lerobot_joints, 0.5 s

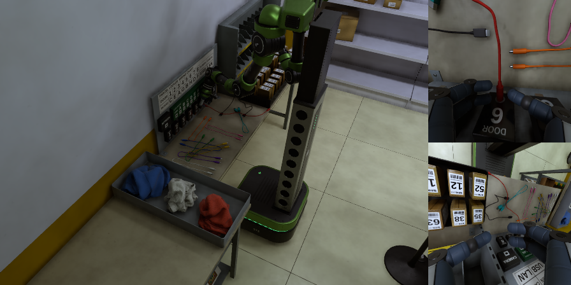R joints 38 -16 142 -1 -108 -137, 302 -323 314, 10 46 -88, -24 87 43, 24, tips 0 -21 129, 12 20 131, -12 20 131. L joints -30 20 62 -31 -90 -61, 542 4 84, 11 -16 -98, 11 98 -14, 23, tips 0 21 130, 12 -19 131, -12 -19 131. Torso joints 760. Base. Camera -429 1687 1490, 35 -66 -67, -88 -48 1
{"right_j1.pos": 38.2, "right_j2.pos": -16.3, "right_j3.pos": 142.3, "right_j4.pos": -1.2, "right_j5.pos": -108.0, "right_j6.pos": -137.3, "right_grip.pos": 19, "right_thumb_x.pos": 0.0, "right_thumb_y.pos": -21.1, "right_thumb_z.pos": 129.3, "right_index_x.pos": 11.5, "right_index_y.pos": 19.9, "right_index_z.pos": 130.7, "right_middle_x.pos": -11.5, "right_middle_y.pos": 20.3, "right_middle_z.pos": 130.7, "left_j1.pos": -30.3, "left_j2.pos": 19.8, "left_j3.pos": 61.7, "left_j4.pos": -31.3, "left_j5.pos": -89.9, "left_j6.pos": -60.6, "left_grip.pos": 18, "left_thumb_x.pos": 0.0, "left_thumb_y.pos": 20.5, "left_thumb_z.pos": 129.5, "left_index_x.pos": 11.5, "left_index_y.pos": -19.1, "left_index_z.pos": 130.5, "left_middle_x.pos": -11.5, "left_middle_y.pos": -19.1, "left_middle_z.pos": 130.5, "t1.pos": 759.7, "forward.pos": 0.0, "left.pos": 0.0, "turn_left.pos": 0.0}

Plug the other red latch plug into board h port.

{"right_j1.pos": 38.2, "right_j2.pos": -16.2, "right_j3.pos": 142.2, "right_j4.pos": -1.2, "right_j5.pos": -108.1, "right_j6.pos": -137.3, "right_grip.pos": 19, "right_thumb_x.pos": 0.0, "right_thumb_y.pos": -20.7, "right_thumb_z.pos": 129.4, "right_index_x.pos": 11.5, "right_index_y.pos": 19.8, "right_index_z.pos": 130.8, "right_middle_x.pos": -11.5, "right_middle_y.pos": 20.4, "right_middle_z.pos": 130.7, "left_j1.pos": -40.2, "left_j2.pos": 3.3, "left_j3.pos": 85.0, "left_j4.pos": -30.2, "left_j5.pos": -83.7, "left_j6.pos": -79.4, "left_grip.pos": 14, "left_thumb_x.pos": 0.0, "left_thumb_y.pos": 15.9, "left_thumb_z.pos": 127.3, "left_index_x.pos": 11.5, "left_index_y.pos": -16.6, "left_index_z.pos": 129.5, "left_middle_x.pos": -11.5, "left_middle_y.pos": -15.7, "left_middle_z.pos": 128.9, "t1.pos": 759.7, "forward.pos": 0.1, "left.pos": 0.0, "turn_left.pos": 0.0}
